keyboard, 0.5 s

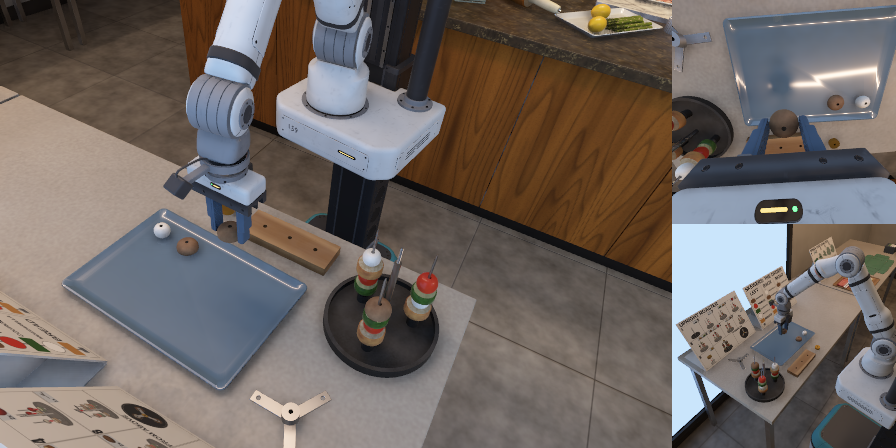R -118 547 532, -1 100 0, -88 0 48, 43. Base. Camera 708, 7 70 71, 99 -10 0

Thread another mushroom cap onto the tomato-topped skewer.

> d92 r49 s12 x4
